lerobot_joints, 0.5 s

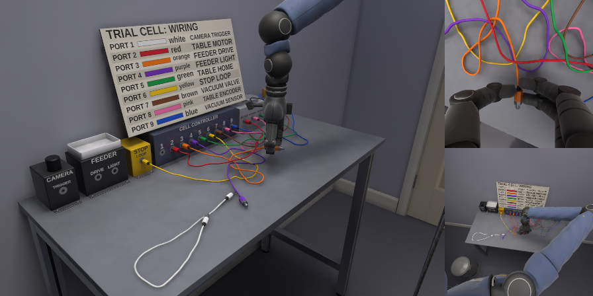R joints 95 66 -123 123 -65 -14 -134, 540 -420 53, 1 -1 -100, 13 -99 1, 5, tips 0 -16 157, 15 8 160, -15 15 159. Torso joints 791. Camera 330 552 505, 33 -85 -41, -93 -36 0
{"j1.pos": 94.8, "j2.pos": 66.3, "j3.pos": -122.6, "j4.pos": 123.0, "j5.pos": -65.1, "j6.pos": -14.1, "j7.pos": -134.0, "grip.pos": 3, "thumb_x.pos": 0.0, "thumb_y.pos": -16.2, "thumb_z.pos": 157.2, "index_x.pos": 15.2, "index_y.pos": 8.1, "index_z.pos": 159.8, "middle_x.pos": -15.2, "middle_y.pos": 15.0, "middle_z.pos": 159.3, "t1.pos": 791.1}

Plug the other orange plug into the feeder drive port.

{"j1.pos": 96.6, "j2.pos": 61.7, "j3.pos": -121.9, "j4.pos": 126.4, "j5.pos": -67.2, "j6.pos": -13.4, "j7.pos": -117.5, "grip.pos": 0, "thumb_x.pos": 0.0, "thumb_y.pos": -0.6, "thumb_z.pos": 148.4, "index_x.pos": 15.2, "index_y.pos": -5.8, "index_z.pos": 151.3, "middle_x.pos": -15.2, "middle_y.pos": 2.3, "middle_z.pos": 152.2, "t1.pos": 791.0}
